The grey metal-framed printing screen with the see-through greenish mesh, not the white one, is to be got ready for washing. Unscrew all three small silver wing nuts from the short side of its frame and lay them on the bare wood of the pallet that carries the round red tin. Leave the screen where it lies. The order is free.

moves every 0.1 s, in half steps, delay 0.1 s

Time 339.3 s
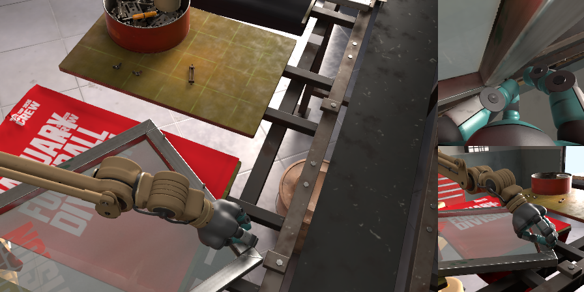C554 R524738364572569495565436542012t500499613i524514619m482510620e380682385

Rm507496498
Rm507496498
R499502499500500500500m507496498
hold
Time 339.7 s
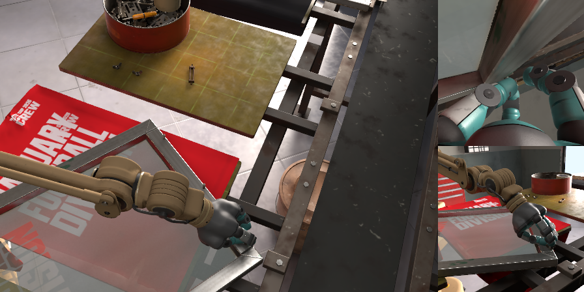C554 R524738364572569494565436542012t500495616i524514619m485508621e379682385

hold
Rt500499501m507496497
hold
hold
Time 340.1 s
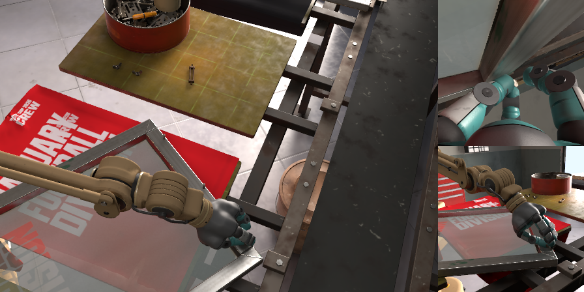C554 R524738364572569494564436542013t500493618i524514619m486508622e379681385

R501506499500488500500
R500506497500478500500
R500506494501474501500
R500506494501472501500
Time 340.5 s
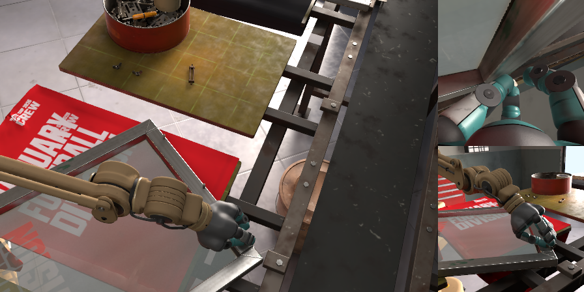C554 R524738364572569503559436550013t500493618i524514619m487508622e379682382

R500506494501472501500t500499500
R499506496500472500500t500497501m507496496
R499506496500472500500t500496502
R499506496500472503500t500495502
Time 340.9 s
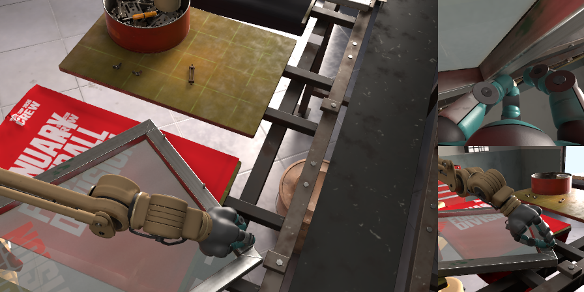C554 R523738363571569517547436561014t500491618i524514619m487508622e380686379

R500506494500472503500t500496502m507496496
R500506494501474501500
R501506496500482500500
Rm506496496
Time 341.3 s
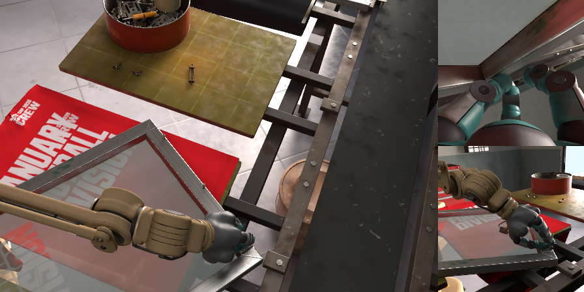C554 R523738362566569529537436568014t500490619i524514619m487507622e382696375

hold
hold
R500506500t500498501m503498498
R500502500t500501500m501500500
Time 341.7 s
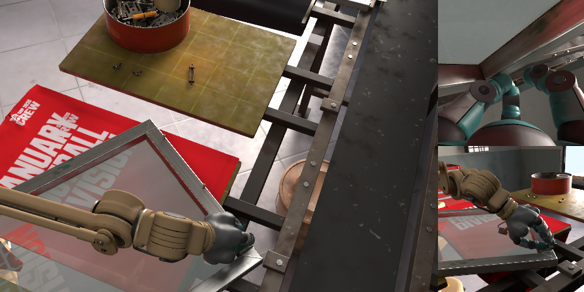C554 R523738362566569529536436568014t500490619i524514619m487508622e382697375

R501498499t500499500i501500500m500500499
R501490499i501501500m499501498
R499476499t500498500i502501500m496502498
R496466499t500498500i502501500
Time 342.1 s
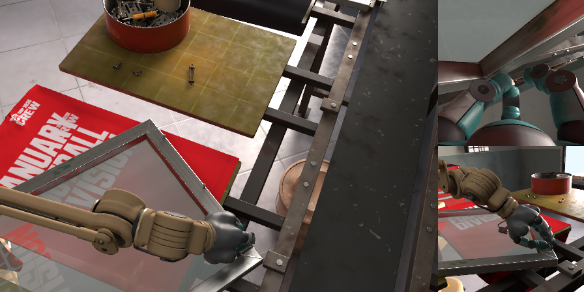C554 R523736362566569529536437568017t500487620i525514619m487508620e382697375

R496472499t500495499i505503500m494504499
Rt500488498i507504500m491505499
Ri506503500m493504500
Rt500490500i503502500
